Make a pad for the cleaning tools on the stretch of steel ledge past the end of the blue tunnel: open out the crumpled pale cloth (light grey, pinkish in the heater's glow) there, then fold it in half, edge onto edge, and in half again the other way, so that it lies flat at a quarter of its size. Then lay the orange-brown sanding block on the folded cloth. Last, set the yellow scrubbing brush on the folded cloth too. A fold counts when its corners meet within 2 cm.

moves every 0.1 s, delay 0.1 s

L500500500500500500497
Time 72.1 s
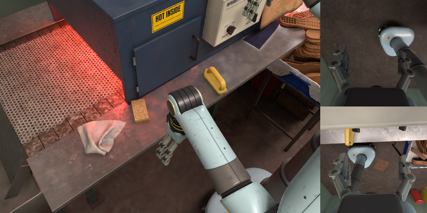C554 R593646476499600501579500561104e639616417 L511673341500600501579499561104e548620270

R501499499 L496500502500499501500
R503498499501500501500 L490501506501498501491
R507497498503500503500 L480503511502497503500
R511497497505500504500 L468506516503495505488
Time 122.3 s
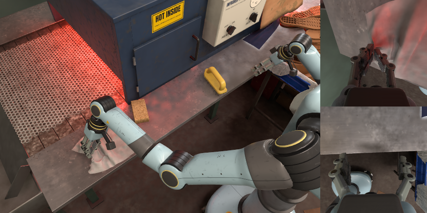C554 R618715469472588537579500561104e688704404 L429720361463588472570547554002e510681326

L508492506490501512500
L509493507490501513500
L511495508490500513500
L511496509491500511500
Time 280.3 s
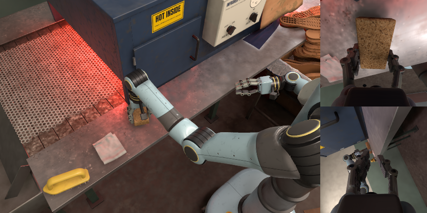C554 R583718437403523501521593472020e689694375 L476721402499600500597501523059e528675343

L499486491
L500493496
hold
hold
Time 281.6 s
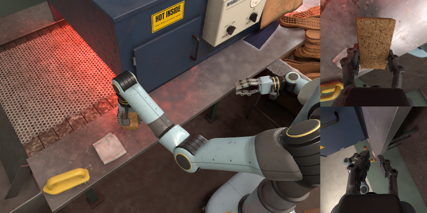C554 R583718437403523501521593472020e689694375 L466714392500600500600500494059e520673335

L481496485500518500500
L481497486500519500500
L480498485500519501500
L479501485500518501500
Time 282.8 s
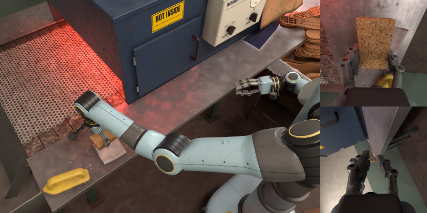C554 R583718437403523501521593472020e689694375 L439718373501600500564499424059e505660329

L496515497500501501500
L499511499
L500506501
L501504500
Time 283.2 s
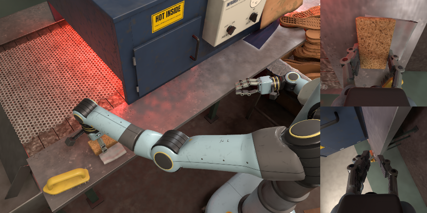C554 R583718437403523501521593472020e689694375 L437725372500600500561500421059e505659331

hold
L500500500
hold
hold
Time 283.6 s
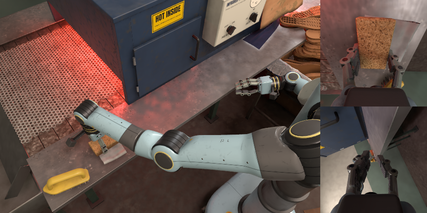C554 R583718437403523501521593472020e689694375 L437726372500600500562500421059e505659331

L500500500500501500500
L500500500500502500522
L500500500500500500500
hold
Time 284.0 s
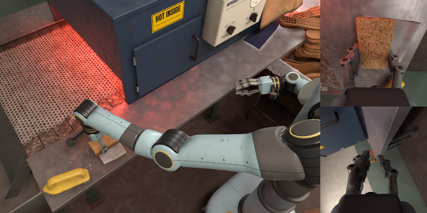C554 R583718437403523501521593472020e689694375 L437726372500600500560500420060e505659331

L501499499
L501498499
L500491500
L499483500500500500497
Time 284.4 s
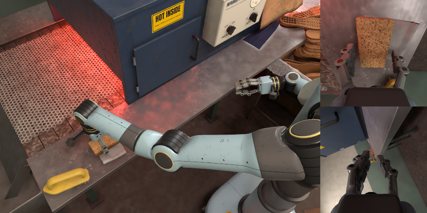C554 R583718437403523501521593472020e689694375 L437726372500600500561500421082e505659331

L498475496499501501500
L496470491498503502489
L490468481497505504500
L485469471496507506486
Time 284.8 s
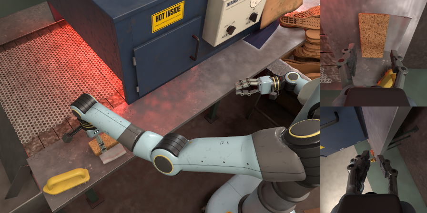C554 R583718437403523501521593472020e689694375 L436716370498600499560500420073e504660328

L481474465495508507500
L479479463495509506492
L477486461496508505500
L476493460498507504497
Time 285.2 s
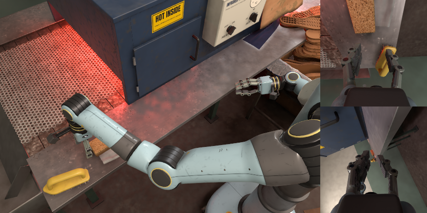C554 R583718437403523501521593472020e689694375 L428704356487599493550500413054e502659318

L475496459499506503500
L476497460499505502500
L481498469499504502500
L488498480499503501500
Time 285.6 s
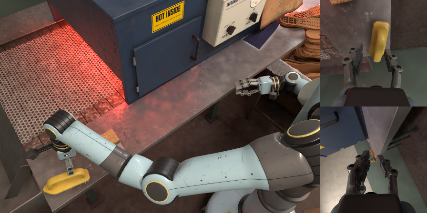C554 R583718437403523501521593472020e689694375 L417702339482598493541501409051e498655308

L495499490499502501500
L498499497499501501503
L500500500500500500503
L500500501500500500503
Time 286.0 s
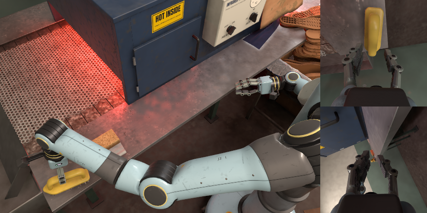C554 R583718437403523501521593472020e689694375 L413702333481598492538500408052e497653305

L500499500500500500495
hold
hold
hold
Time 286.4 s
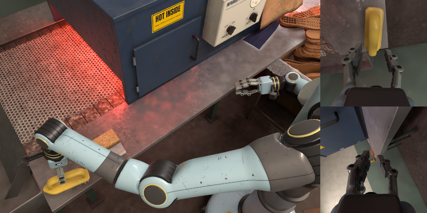C554 R583718437403523501521593472020e689694375 L413702334481598492538500408049e497653306

hold
L500507500
L499514500500501500500
L498520500
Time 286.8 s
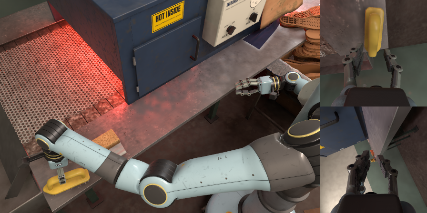C554 R583718437403523501521593472020e689694375 L413704334481598492538500408049e497653306

L498522500500502501500
L498519500
L498513499500500500492
L499505499500500500500
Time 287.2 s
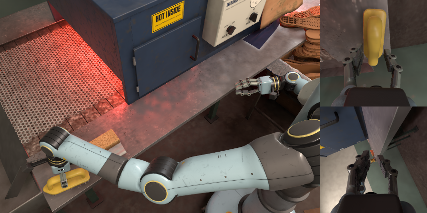C554 R583718437403523501521593472020e689694375 L412713334481598492536500407049e498654308

L500501500500501500479
hold
L500500500500499500489
L500500500500500500500
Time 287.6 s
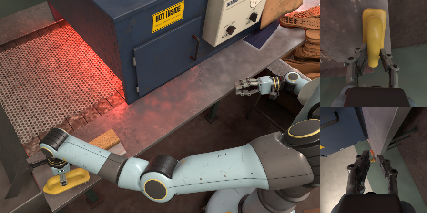C554 R583718437403523501521593472020e689694375 L412714334481598493536500407026e497654309

hold
hold
L500499500500499500496
L501498500
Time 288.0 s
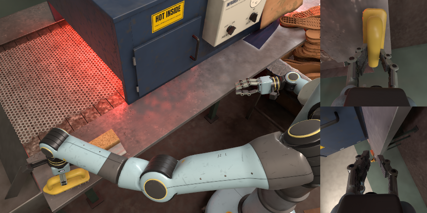C554 R583718437403523501521593472020e689694375 L412714334481598493536500407024e497654309

L501495501
L503485502
L505476504
L506476504
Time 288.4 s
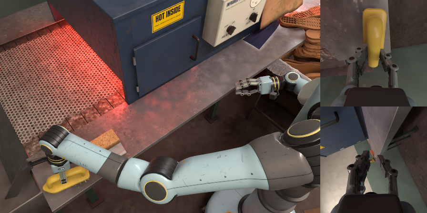C554 R583718437403523501521593472020e689694375 L413710334481598492537500407024e497654308

L505481503500500500500
L503489502
hold
hold
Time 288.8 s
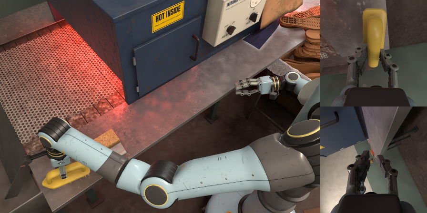C554 R583718437403523501521593472020e689694375 L414703335481598492536500407024e498654306

hold
L506499504500499500500
L513498509500497500500
L523498517500495500500
L532498523500493500500
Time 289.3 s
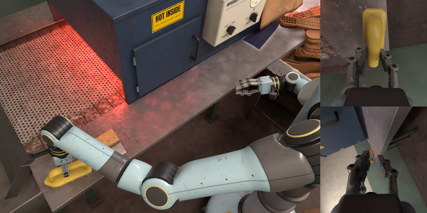C554 R583718437403523501521593472020e689694375 L417703337481598492539500408024e498656305

L538498527500491500500
L540498529500491499500
L541500530500491499500
L539503529500492499500
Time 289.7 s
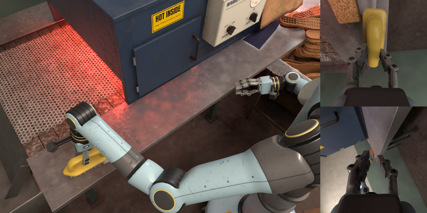C554 R583718437403523501521593472020e689694375 L432702348481598490549501413024e504664305

L535507527500493499500
L530511524500494499500
L521515517500496499500
L511516510500498500500
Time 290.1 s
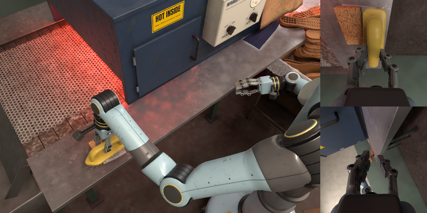C554 R583718437403523501521593472020e689694375 L448705360483598488558500419024e511672312

L504514504500499500500
L502510501
L501506500
L501503500
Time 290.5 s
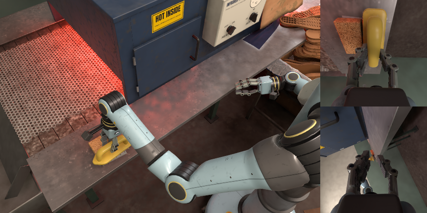C554 R583718437403523501521593472020e689694375 L451711362483598487560500420024e514674314

L500501500
L500500500
hold
hold
